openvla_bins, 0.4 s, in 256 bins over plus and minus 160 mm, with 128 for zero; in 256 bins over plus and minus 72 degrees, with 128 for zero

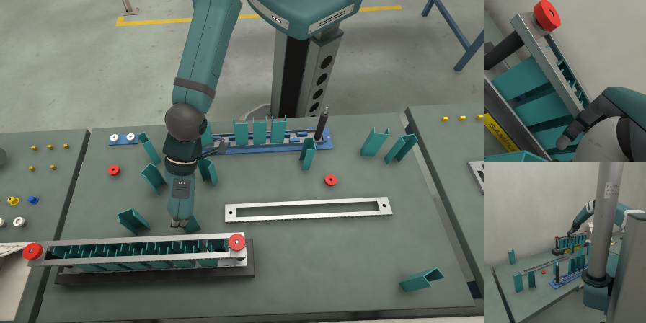R -143 125 654, -25 49 84, 1 87 -50, 7, tips 15 31 124, 16 63 125, 7 43 74. Base. Camera 773, -4 -50 -86

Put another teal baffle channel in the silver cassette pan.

129 137 144 128 128 128 18 128 128 128 128 128 128 128 128 128 128 128 128
